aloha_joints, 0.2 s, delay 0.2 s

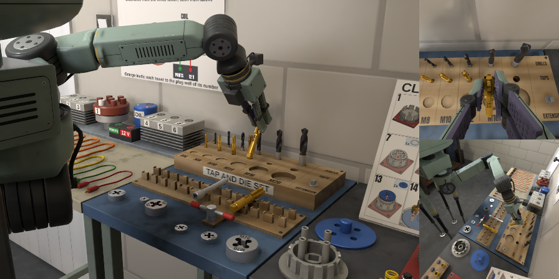R joints -60 109 76 112 97 74 -57, 801 -4 155, 60 -2 -80, -3 -100 1, 15. Torso joints 619. Base. Camera -40 -521 416, 75 59 -30, 62 -78 1
[-1.052, 1.902, 1.319, 1.950, 1.690, 1.284, -0.988, 0.12, 0.619, 0.000, 0.000, 0.000]

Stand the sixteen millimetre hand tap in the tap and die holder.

[-1.078, 1.833, 1.401, 2.084, 2.145, 1.107, -1.212, 0.00, 0.619, 0.000, 0.000, 0.000]
